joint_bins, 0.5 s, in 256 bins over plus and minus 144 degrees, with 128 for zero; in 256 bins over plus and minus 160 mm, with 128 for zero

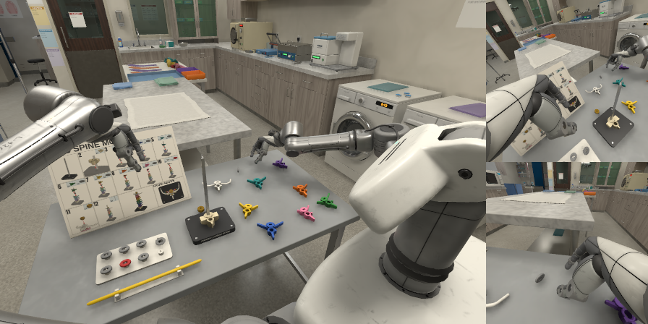R joints 71 68 -79 93 60 -32 86, 801 -295 830, 18 51 -84, 96 -28 4, 23, tips 14 23 134, 17 78 135, 7 47 80, -11 44 72. L joints 95 80 -67 110 108 -60 39, 628 215 1063, -13 -32 -94, -93 38 0, 21, tips 14 -25 134, 17 -76 136, 7 -47 81, -11 -43 71. Torso joints 531. Base. Camera 7 287 1394, 72 -47 -51, -55 -84 0

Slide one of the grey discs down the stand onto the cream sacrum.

119 120 136 131 102 115 162 57 128 128 128 128 128 128 128 128 128 128 128 128 128 128 128 128 128 128 128 51 128 128 128 128 128 128 128 128 128 128 128 128 127 128 128 128
